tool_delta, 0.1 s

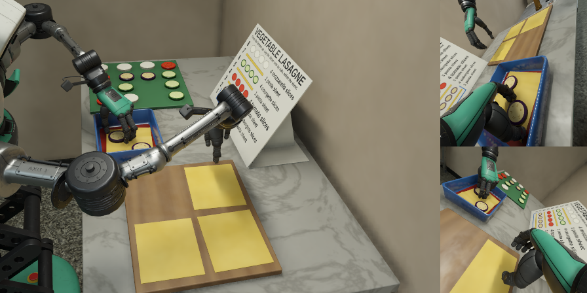R 24 663 931, 0 100 0, -22 0 98, 56, tips 15 11 124, 21 82 125, 4 82 125, -13 83 122, -28 84 109. L -257 748 1105, 0 100 -1, -87 0 49, 63, tips 14 -8 125, 24 -86 126, 7 -86 126, -10 -41 60, -21 -39 55. Base. Camera 771, 4 57 82, 100 -6 0

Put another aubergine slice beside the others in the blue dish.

R500500500t500500500i500500500m500499500r500500500 L500500500500500500501t501500500i500500500m500500500r500501503l500501502 B500500500
